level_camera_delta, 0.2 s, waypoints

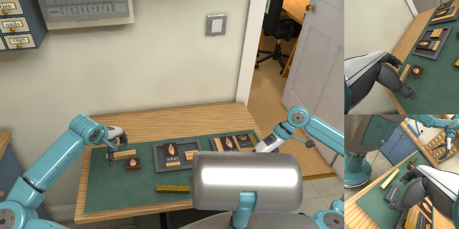R 306 778 648, 0 100 1, -96 0 -29, 71, tips 15 4 124, 21 90 125, 4 90 125. L -208 697 652, 0 100 0, -29 0 -96, 89, tips 15 5 125, 21 -99 126, 4 -99 125. Camera 1729, -2 63 77, 100 3 0

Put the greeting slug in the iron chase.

R500505500500499500501t500500500i500500500m500500500 L500500500500500500501t500500500i500500500m500500500
